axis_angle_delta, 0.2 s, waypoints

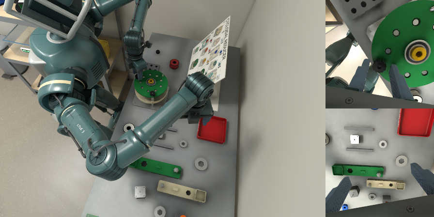R 464 -322 263, -1 0 -100, 100 -2 -1, 110. L 284 12 138, 0 0 -100, 51 -86 0, 37. Base. Camera 330 -622 883, 7 50 -86, 100 -8 3

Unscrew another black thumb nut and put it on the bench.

right position: 0.0 0.0 0.0; rotation: -0.04 -0.20 0.98 0.7
left position: 0.0 0.0 -1.0; rotation: -0.60 -0.17 0.78 0.2
base: 0.0 0.0 0.0
